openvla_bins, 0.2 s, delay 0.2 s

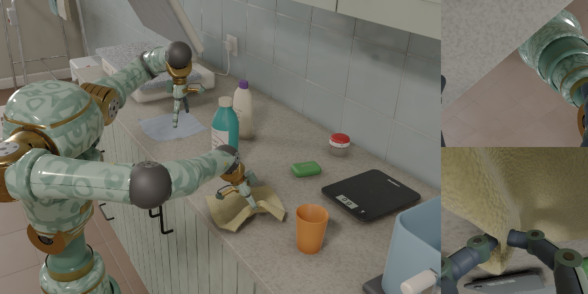R 82 144 1132, 41 68 61, -32 -52 79, 0, tips 0 -13 94, 0 -2 91. L -105 -81 1218, 0 88 48, -26 46 -85, 83, tips 0 50 96, 0 -49 97. Camera 707, 0 -88 -48

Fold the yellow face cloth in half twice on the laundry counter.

123 121 146 153 127 136 0 128 129 127 128 127 127 128 128 128 128 128 128 255 128 128 128 128 128 128
